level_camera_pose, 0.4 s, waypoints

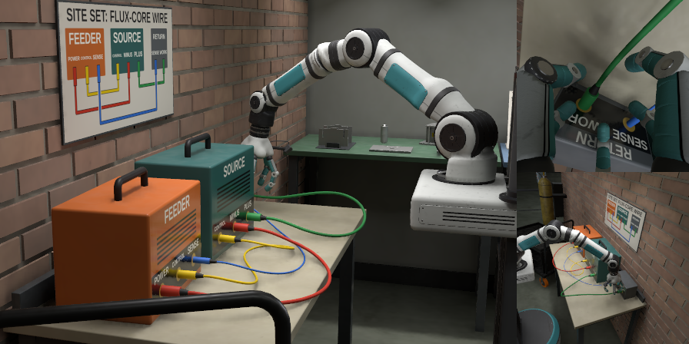R -20 466 2173, -15 99 5, -66 -6 -75, 77, tips 0 -44 147, 51 -18 146, 25 35 147, -31 43 146, -42 -14 147. Base. Camera 1359, 0 20 98, 100 -1 0
R495617793485599505434494425077t500500500i500500500m500500500r500500500l500500500 B500500500

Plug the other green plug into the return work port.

R513602783491600503434497425070t500501500i490505501r504492501l501500500
